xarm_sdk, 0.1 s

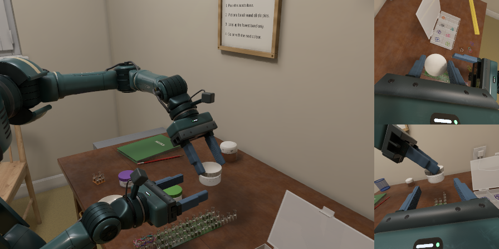R 551 106 138, 65 76 -1, 76 -65 1, 82. L 590 152 176, 53 -41 -74, -61 -79 0, 54. Camera 697 -502 525, -22 91 -35, 97 23 -2
right.set_servo_cartesian([551.3, 105.7, 138.1, 115.5, -89.3, 113.6])
right.set_gripper_position(634)
left.set_servo_cartesian([590.3, 151.5, 176.0, -179.9, -42.0, -37.5])
left.set_gripper_position(415)

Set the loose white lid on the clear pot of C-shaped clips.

right.set_servo_cartesian([556.1, 109.7, 137.0, 146.7, -89.3, 82.3])
left.set_servo_cartesian([587.8, 149.7, 175.7, -179.8, -42.1, -37.2])
left.set_gripper_position(338)
